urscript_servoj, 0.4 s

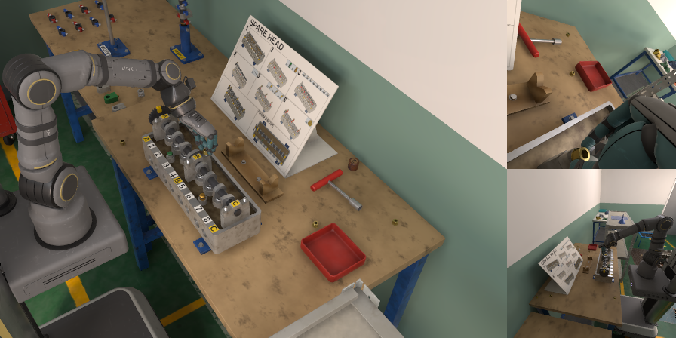R joints -38 1 -32 117 -42 60 98, 433 -55 164, 0 0 -100, 34 -94 0, 7, tips 13 26 104, 13 52 105, 6 38 53. Torso joints 485. Base. Camera -20 -934 1101, 39 58 -72, 84 -55 2
servoj([-0.6712, 0.0136, -0.5519, 2.0483, -0.7346, 1.0499, 1.7120])
rq_move(234)
set_thumb([0.013, 0.026, 0.104])
set_index([0.013, 0.052, 0.105])
set_middle([0.006, 0.038, 0.053])
set_torso([0.485])
set_base([0.000, 0.000, 0.0000])

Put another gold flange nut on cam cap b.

rq_move(166)
set_thumb([0.013, 0.011, 0.104])
set_index([0.012, 0.067, 0.105])
set_middle([0.005, 0.036, 0.061])
set_base([0.000, 0.000, -0.0001])
